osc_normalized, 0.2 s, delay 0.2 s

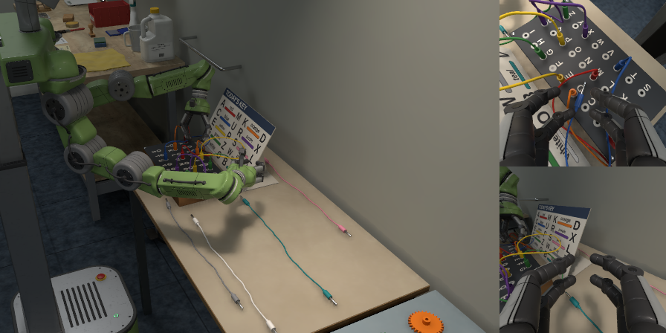R 590 -419 165, 67 69 -26, 72 -70 0, 21, tips 18 -19 146, 18 19 146, -18 19 146, -18 -19 146. L 541 -30 111, -33 -37 -87, -76 65 0, 44, tips 18 19 147, 18 -41 146, -18 -19 147, -18 18 146. Base. Camera -118 -1818 1051, 39 78 -49, 90 -44 1

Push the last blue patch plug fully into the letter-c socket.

[0.000, 0.000, 0.000, 0.000, 0.000, 0.000, 0.67, 0.000, 0.000, 0.000, 0.000, 0.000, 0.000, 0.000, 0.000, 0.000, 0.000, 0.000, 0.000, 0.021, -0.010, -0.058, -0.088, 0.069, -0.004, 0.31, 0.000, 0.000, 0.000, 0.000, 0.000, 0.000, 0.000, 0.000, 0.000, 0.000, 0.000, 0.000, 0.000, 0.000, 0.000]
